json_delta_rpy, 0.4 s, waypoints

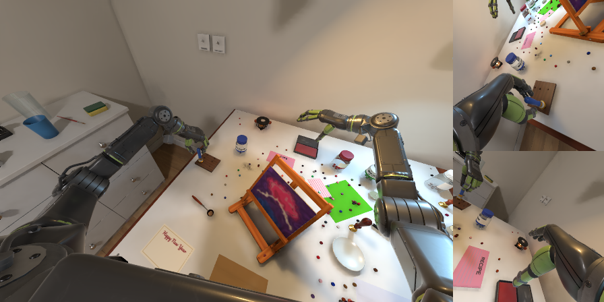R 659 -249 168, 28 41 -87, 48 73 50, 96, tips 15 -12 123, 21 106 124, 4 106 125, -13 107 122, -28 104 102. L 525 219 88, 0 2 -100, -42 91 2, 26, tips 15 -26 124, 24 -67 125, 6 -68 125, -10 -40 66, -21 -39 59. Base. Head 10 48. Camera 101 14 592, 66 12 -74, 17 -98 0

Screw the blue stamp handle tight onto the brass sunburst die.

{"right": {"position": {"x": 0.2, "y": 0.1, "z": -0.1}, "thumb": {"thumb_x": -0.1, "thumb_y": 0.1, "thumb_z": 0.0}, "ring": {"ring_x": 0.0, "ring_y": -0.1, "ring_z": 0.0}}, "left": {"position": {"x": -1.7, "y": -1.5, "z": 1.7}, "rotation": {"roll": -0.4, "pitch": -0.8, "yaw": 46.6}, "grip": 0.28, "thumb": {"thumb_x": 0.1, "thumb_y": 0.4, "thumb_z": -0.1}, "index": {"index_x": 0.0, "index_y": -0.8, "index_z": 0.1}, "middle": {"middle_x": 0.0, "middle_y": 0.2, "middle_z": -0.1}, "little": {"little_x": 0.7, "little_y": -0.1, "little_z": -0.3}}, "base": {"forward": 0.1, "left": -0.1, "turn_left": 0.0}, "head": {"pan": -0.1, "tilt": 0.0}}
